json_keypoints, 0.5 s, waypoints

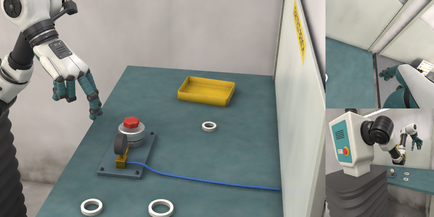R 544 -266 1213, 0 0 -100, 91 -42 0, 96, tips 15 -12 123, 24 105 124, 6 106 125, -10 40 66, -22 39 60. Base. Camera 921 -1079 1679, -20 86 -48, 97 23 0
{"arm": {"points": [543.8, -265.7, 1333.3, 491.3, -241.6, 1213.2, 596.6, -290.3, 1213.5], "thumb": [15.1, -12.3, 123.0], "index": [24.0, 105.4, 124.4], "middle": [5.9, 106.3, 125.3], "ring": [-9.8, 39.7, 65.8], "little": [-21.6, 38.6, 59.8]}, "base": [0.0, 0.0, 0.000]}

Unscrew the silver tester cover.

{"arm": {"points": [542.5, -265.2, 1334.1, 490.2, -241.2, 1213.9, 595.5, -289.9, 1214.3], "thumb": [14.9, -12.0, 123.1], "index": [23.6, 105.5, 124.3], "middle": [5.4, 106.3, 125.3], "ring": [-9.9, 39.7, 65.7], "little": [-21.3, 38.5, 60.1]}, "base": [-1.9, 143.1, 0.000]}
